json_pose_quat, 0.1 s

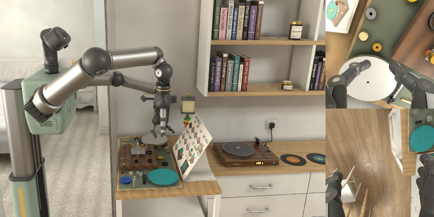R 571 -198 453, 0 0 -100, 0 100 0, 126, tips 0 -75 145, 23 74 147, 0 74 147, -23 74 147. L 575 476 113, 1 0 -100, -88 -47 -1, 31, tips 0 25 145, 23 -102 129, 0 -23 147, -23 -102 129. Base. Camera 519 -1475 954, 4 95 -32, 100 -3 2
{"right": {"position": [0.571, -0.198, 0.453], "rotation": [0.001, 0.000, -1.000, 0.001], "gripper": 0.126, "thumb": [0.000, -0.075, 0.145], "index": [0.023, 0.074, 0.147], "middle": [0.000, 0.074, 0.147], "ring": [-0.023, 0.074, 0.147]}, "left": {"position": [0.575, 0.476, 0.113], "rotation": [0.001, -0.859, 0.512, -0.004], "gripper": 0.031, "thumb": [0.000, 0.025, 0.145], "index": [0.023, -0.102, 0.129], "middle": [0.000, -0.023, 0.147], "ring": [-0.023, -0.102, 0.129]}, "base": [0.000, 0.000, 0.000]}

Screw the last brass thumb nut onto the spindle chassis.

{"left": {"position": [0.584, 0.480, 0.087], "rotation": [0.005, -0.884, 0.467, -0.001], "index": [0.023, -0.102, 0.130], "middle": [0.000, -0.023, 0.146]}}
